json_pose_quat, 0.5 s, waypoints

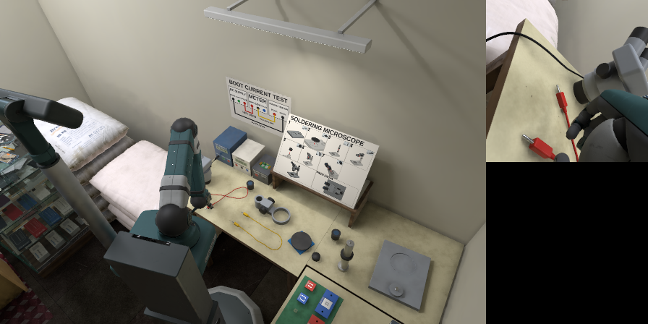R 438 86 851, 22 -25 -94, 81 59 3, 11, tips 17 28 106, 18 66 107, 6 43 74. Base. Camera -416 -466 2156, 64 26 -72, 28 -96 -9
{"arm": {"position": [0.438, 0.086, 0.851], "rotation": [0.155, 0.451, 0.877, -0.061], "gripper": 0.011, "thumb": [0.017, 0.028, 0.106], "index": [0.018, 0.066, 0.107], "middle": [0.006, 0.043, 0.074]}, "base": [0.000, 0.000, 0.000]}

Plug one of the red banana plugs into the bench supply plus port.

{"arm": {"position": [0.438, 0.086, 0.826], "rotation": [0.196, 0.393, 0.895, -0.082], "index": [0.017, 0.066, 0.107], "middle": [0.006, 0.043, 0.075]}}
